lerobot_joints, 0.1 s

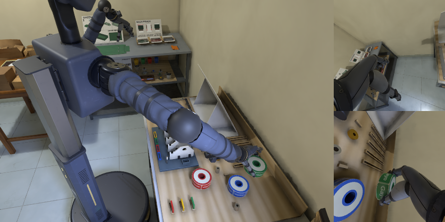R joints 79 97 -127 85 -78 -9 123, 385 -696 119, 25 -58 -78, 93 38 2, 83, tips 15 1 126, 28 99 126, 1 99 128, -14 120 117, -31 111 98. L joints 52 39 -13 115 46 -115 28, 528 295 421, 0 0 -100, -100 0 0, 96, tips 15 12 123, 21 -106 124, 4 -106 125, -13 -107 122, -28 -104 102. Torso joints 789. Base. Camera -305 -808 891, 58 53 -62, 67 -75 -1
{"right_j1.pos": 79.3, "right_j2.pos": 97.2, "right_j3.pos": -126.6, "right_j4.pos": 84.7, "right_j5.pos": -77.8, "right_j6.pos": -9.4, "right_j7.pos": 123.4, "right_grip.pos": 87, "right_thumb_x.pos": 15.4, "right_thumb_y.pos": 0.6, "right_thumb_z.pos": 126.4, "right_index_x.pos": 28.0, "right_index_y.pos": 99.1, "right_index_z.pos": 126.4, "right_middle_x.pos": 0.9, "right_middle_y.pos": 99.0, "right_middle_z.pos": 128.1, "right_ring_x.pos": -14.3, "right_ring_y.pos": 119.5, "right_ring_z.pos": 116.9, "right_little_x.pos": -30.9, "right_little_y.pos": 110.9, "right_little_z.pos": 97.9, "left_j1.pos": 52.0, "left_j2.pos": 39.3, "left_j3.pos": -12.8, "left_j4.pos": 114.7, "left_j5.pos": 46.1, "left_j6.pos": -114.8, "left_j7.pos": 27.7, "left_grip.pos": 100, "left_thumb_x.pos": 15.0, "left_thumb_y.pos": 12.0, "left_thumb_z.pos": 123.1, "left_index_x.pos": 21.1, "left_index_y.pos": -105.7, "left_index_z.pos": 124.2, "left_middle_x.pos": 4.0, "left_middle_y.pos": -106.2, "left_middle_z.pos": 125.3, "left_ring_x.pos": -12.6, "left_ring_y.pos": -106.9, "left_ring_z.pos": 121.5, "left_little_x.pos": -28.2, "left_little_y.pos": -104.4, "left_little_z.pos": 102.2, "t1.pos": 788.8, "forward.pos": 0.0, "left.pos": 0.0, "turn_left.pos": 0.0}

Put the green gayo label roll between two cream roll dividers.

{"right_j1.pos": 69.3, "right_j2.pos": 98.5, "right_j3.pos": -116.3, "right_j4.pos": 89.6, "right_j5.pos": -49.3, "right_j6.pos": -9.5, "right_j7.pos": 98.2, "right_grip.pos": 71, "right_thumb_x.pos": 15.7, "right_thumb_y.pos": 28.0, "right_thumb_z.pos": 127.5, "right_index_x.pos": 26.3, "right_index_y.pos": 84.2, "right_index_z.pos": 129.3, "right_middle_x.pos": 1.7, "right_middle_y.pos": 84.0, "right_middle_z.pos": 127.9, "right_ring_x.pos": -14.3, "right_ring_y.pos": 119.6, "right_ring_z.pos": 116.8, "right_little_x.pos": -31.4, "right_little_y.pos": 110.8, "right_little_z.pos": 97.8, "left_j1.pos": 52.0, "left_j2.pos": 39.3, "left_j3.pos": -12.8, "left_j4.pos": 114.6, "left_j5.pos": 46.1, "left_j6.pos": -114.7, "left_j7.pos": 27.6, "left_grip.pos": 100, "left_thumb_x.pos": 15.0, "left_thumb_y.pos": 12.0, "left_thumb_z.pos": 123.1, "left_index_x.pos": 21.1, "left_index_y.pos": -105.7, "left_index_z.pos": 124.2, "left_middle_x.pos": 4.0, "left_middle_y.pos": -106.2, "left_middle_z.pos": 125.3, "left_ring_x.pos": -12.6, "left_ring_y.pos": -106.9, "left_ring_z.pos": 121.5, "left_little_x.pos": -28.2, "left_little_y.pos": -104.4, "left_little_z.pos": 102.2, "t1.pos": 788.7, "forward.pos": -0.3, "left.pos": 0.0, "turn_left.pos": 0.0}
